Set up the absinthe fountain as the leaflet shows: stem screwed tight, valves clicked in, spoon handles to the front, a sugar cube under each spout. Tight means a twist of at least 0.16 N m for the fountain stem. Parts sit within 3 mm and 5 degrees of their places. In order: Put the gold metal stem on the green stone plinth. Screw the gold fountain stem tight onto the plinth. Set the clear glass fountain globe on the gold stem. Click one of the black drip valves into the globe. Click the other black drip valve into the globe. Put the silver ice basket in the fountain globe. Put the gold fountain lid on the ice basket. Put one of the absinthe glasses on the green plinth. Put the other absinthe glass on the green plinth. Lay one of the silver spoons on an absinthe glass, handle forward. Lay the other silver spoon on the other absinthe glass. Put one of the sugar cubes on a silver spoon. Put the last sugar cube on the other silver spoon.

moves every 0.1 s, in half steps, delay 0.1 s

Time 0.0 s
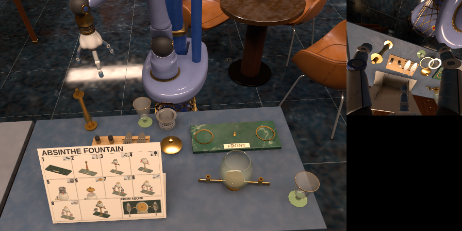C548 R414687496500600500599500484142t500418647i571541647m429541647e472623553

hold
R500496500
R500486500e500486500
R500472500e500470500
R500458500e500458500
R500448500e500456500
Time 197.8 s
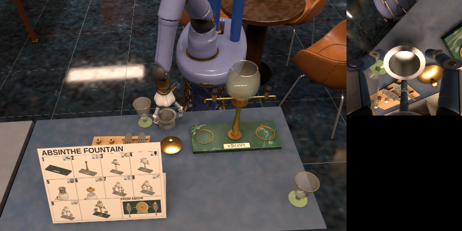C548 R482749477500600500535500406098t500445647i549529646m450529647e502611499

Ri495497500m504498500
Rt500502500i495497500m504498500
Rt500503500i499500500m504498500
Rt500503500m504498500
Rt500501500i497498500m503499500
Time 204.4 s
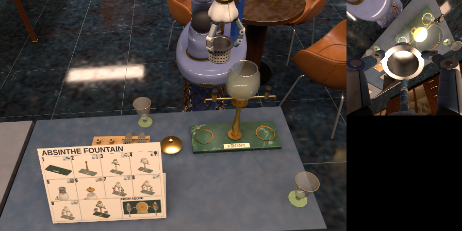C548 R539644459499600500535500406087t500446646i543524646m455526647e528590539

R565500480
R561500482
R558502483
R544508485
R528514491
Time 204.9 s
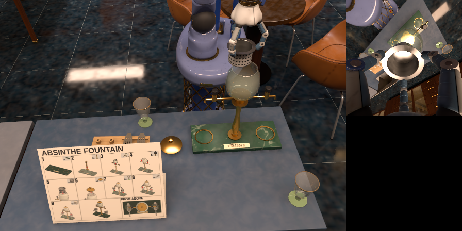C548 R554644455500600500535500406087t500446646i543524646m455525647e530591532

R515520495
R508522499
R504518501
R500514500
R500512500
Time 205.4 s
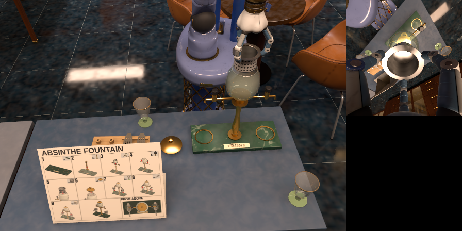C548 R558649454500600500535500406087t500446646i543524646m455525647e531591530

R499512498
R500518500
R498524501i488492498m513494499
R498524501
R498526501
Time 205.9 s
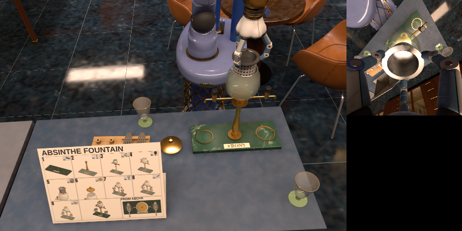C548 R557655454500600500535500406087t500446646i543524646m455525647e531591530

R500526500
R502524499
R500520500
R500514500
Rm512492499
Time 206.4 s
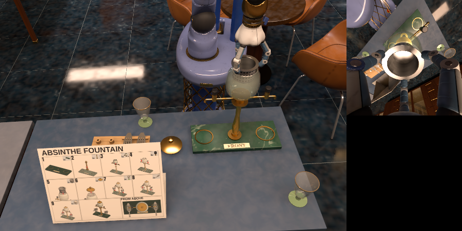C548 R557661453500600500535500406087t500446646i543524646m455526647e531591530

hold
hold
R501502502
R501506502
R501506502
R502504499
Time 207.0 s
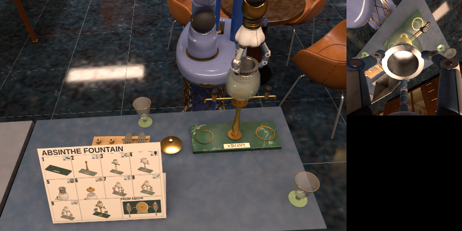C548 R558662454500600500535500406087t500446646i543524646m455525647e531591530

R502502499
R500502500
R500502500
R500502500
R500502500
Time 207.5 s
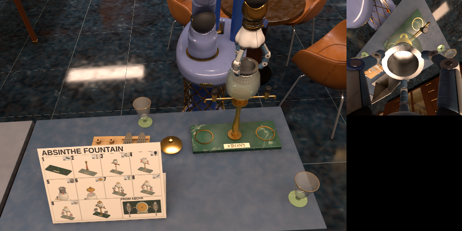C548 R558663454500600500535500406087t500446646i543524646m455525647e531592530

R499504503
hold
R500502500
R500502500
R500504500
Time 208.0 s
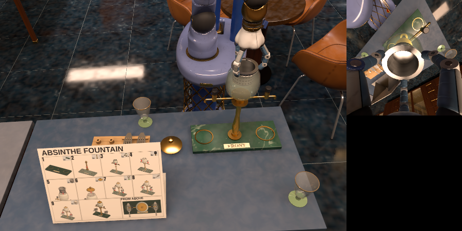C548 R558664454500600500535500406087t500446646i543524646m455525647e531591530

hold
R500502500
R500502500
R500502500
R500502500
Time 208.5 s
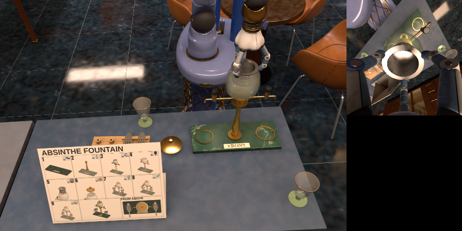C548 R558665454500600500535500406087t500446646i543524646m455525647e531592530

hold
R500502500
hold
R498502501
Rt500510500i487494498
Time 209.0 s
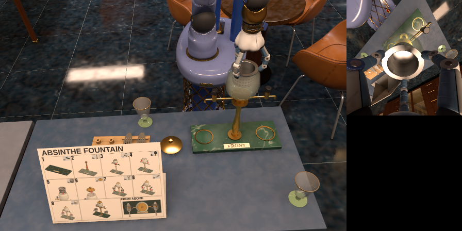C548 R558666454500600500535500406087t500446646i543524646m455525647e531592530

hold
R500500500
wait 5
Rt500505500i493496499m507496500
Rt500501500i499500500m501500500
Rt500499500i501500500m499500500
Rt500498500i501501500m499501500
Rt500498500i501501500m498501500
Rt500497500i502501500m498501500
Rt500493500i509505500m493504500
Rt500494500i509505500m494504500
Rt500497500
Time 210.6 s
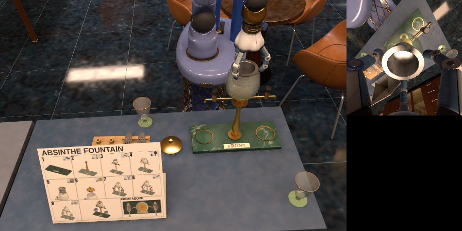C548 R558666454500600500535500406104t500438647i551529647m448529647e531592530

hold
hold
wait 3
R500496500
R500488500
R500476500
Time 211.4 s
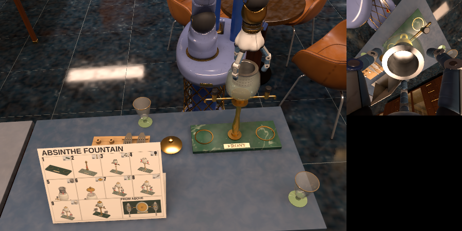C548 R558665454500600500535500406107t500438647i553531646m447530647e531592530

R500466500
R496460499
R489456499
R485464501
R491482499
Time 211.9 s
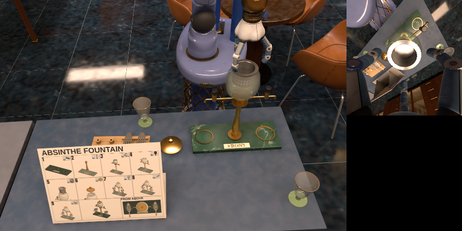C548 R556655454500600499535499406107t500438647i553531646m447530647e531591531

hold
hold
hold
R464502499
R429506496
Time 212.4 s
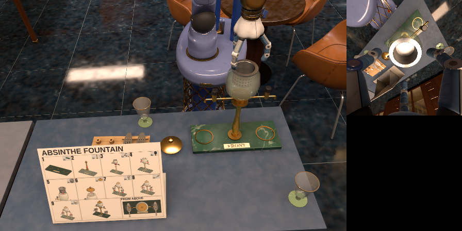C548 R553655453500600500535500406107t500438647i553531646m447530647e530591531

R413508493
R415510492t500504500i497498500m502499500
R415510492t500510500i492496500m507496500
R418508494t500513500i489494500m510494500
R416508494t500509500i489494500m510494500
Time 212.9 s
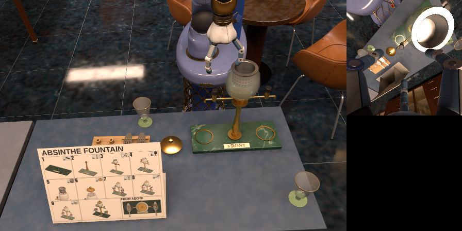C548 R533657452501600500535500406097t500445647i549528646m450528647e527591533

R418510494t500505500i489494500m510494500
R423522492t500503500i489494500m511494500
R431536489t500504500i490494500m511494500
R444556489t500509500i490494500m511494500
R455568492t500512500i490494500m511494500
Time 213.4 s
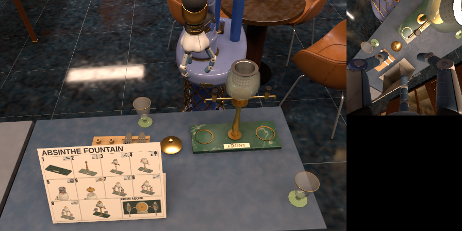C548 R511665449501600500535500406063t500455647i532518646m467518647e524592529

R461574492t500512500i491495500m510494500
R461574490498502501500t500513500i496498500m505497500
R459576491t500505500
R457576491t500504499i494496498m506497498
R460576492t500503500i498499500m502499500
